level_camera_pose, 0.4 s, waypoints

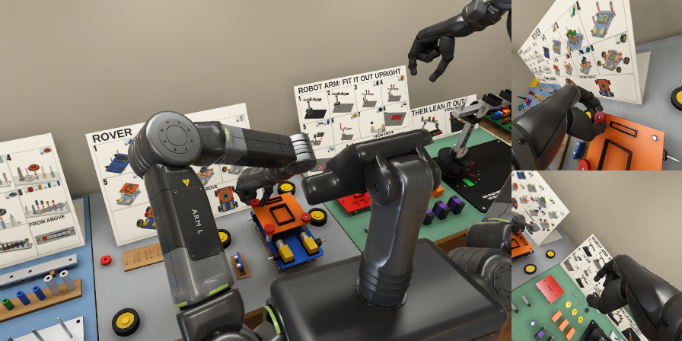R 387 349 767, 0 100 0, -67 0 74, 17, tips 15 24 124, 15 69 126, 6 44 74, -10 40 66, -21 40 59. L 1 656 661, -1 100 0, 92 0 -40, 18, tips 16 -29 124, 23 -63 125, 6 -62 125, -10 -41 57, -21 -41 52. Base. Camera 758, 0 64 77, 100 0 0
R597587442500600500433500574017t500500500i500500500m500500500r500500500l500500500 L500664415499600500592500460018t500500500i500500500m500500500r500500500l500500500 B500500500

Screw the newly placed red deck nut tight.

R597587442500600500433500574018t500500501i500499500l500500501 L500664416500600499560500420003t500492498i500503499m500505499r499497498l500499499
